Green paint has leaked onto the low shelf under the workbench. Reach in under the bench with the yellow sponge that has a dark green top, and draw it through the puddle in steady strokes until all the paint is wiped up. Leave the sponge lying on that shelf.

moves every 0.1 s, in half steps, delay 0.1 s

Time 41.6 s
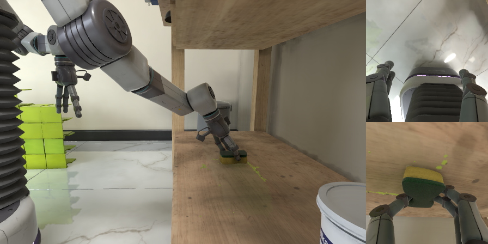C510 R544562439548586516468501595041t500464646i512524647m488519647e460478358 L403524436499600500575501434126t500575645i512426647m488426647e328455491

Rt500513498i500491498m500493498
Rt500512498i500492498
Rt500509498i500494498m500496499
Rt500507499i500496499m500498500
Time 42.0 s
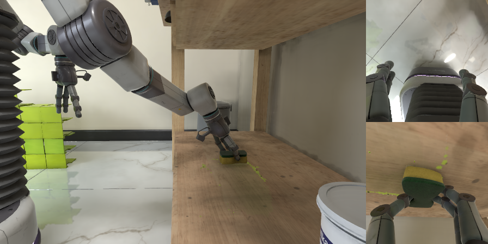C510 R544562439548586516468501595037t500466646i512522647m488517646e460478358 L403524436499600500575501434126t500575645i512426647m488426647e328455491

Rt500506499
Rt500505499i500497499m500499500
hold
Rt500506500
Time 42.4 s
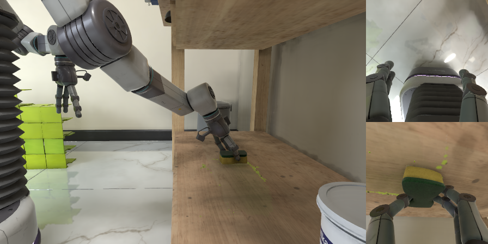C510 R544562439548586516468501595040t500464646i512523647m488519647e460478358 L403524436499600500575501434126t500575645i512426647m488426647e328455491

hold
Rt500511499i500493499m500495499
Rt500513498i500492498m500494498
hold
